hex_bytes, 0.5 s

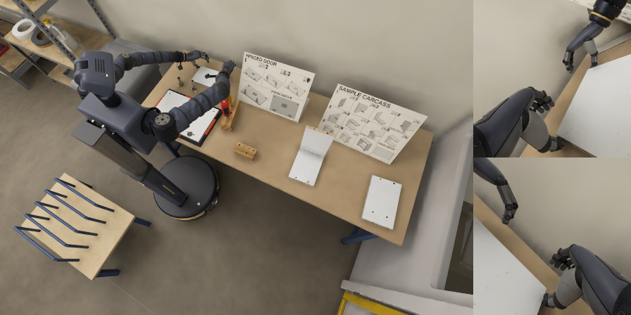R -197 1249 1195, 11 89 44, 18 -45 87, 59, tips 10 9 124, 21 83 125, 4 83 125, -13 83 122, -28 85 109. L -376 1249 1279, 43 89 14, -85 45 -27, 61, tips 11 -7 124, 21 -83 125, 3 -83 125, -12 -83 122, -28 -86 109. Base. Camera 1282, -10 91 40, 99 11 0

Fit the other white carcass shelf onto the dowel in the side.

80583A7498008008008AA83181E7F88008008008008008008008008008008008008107C174D80080080085482A7CF7FB800800800800800800800800800800800800800800800
